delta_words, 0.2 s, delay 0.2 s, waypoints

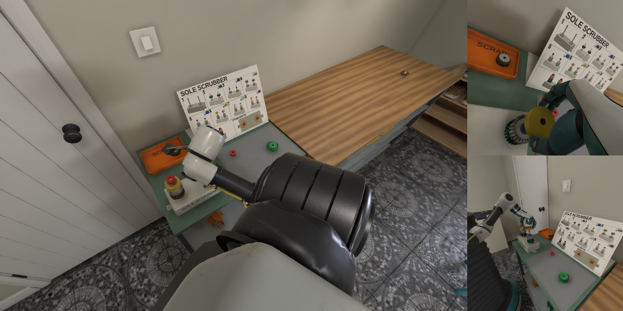R -100 557 421, 0 100 0, -18 0 98, 45, tips 15 16 125, 24 76 126, 6 76 126, -10 42 56, -22 42 51. Base. Head -57 52. Camera 750, 0 79 61, 100 0 0

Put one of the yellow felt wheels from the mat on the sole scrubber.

R right 1 down 4 tipaway 0 close 14t501512499i499495499m500494499r500499501l500500500 B500500500 E501500
